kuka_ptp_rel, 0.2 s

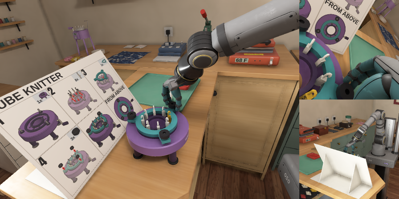R joints 10 8 -4 108 -31 38 54, 491 -156 121, -1 2 -100, 66 -75 -2, 36, tips 13 15 104, 18 64 106, 3 63 105. Torso joints 539. Base. Camera 439 299 425, 23 -82 -52, -97 -20 -11

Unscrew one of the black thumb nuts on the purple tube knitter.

PTP_REL {A1 -1.49, A2 6.17, A3 1.78, A4 -8.37, A5 -2.00, A6 15.71, A7 19.73}
GRIP(36.1)
SET_torso({t1 -0.9})
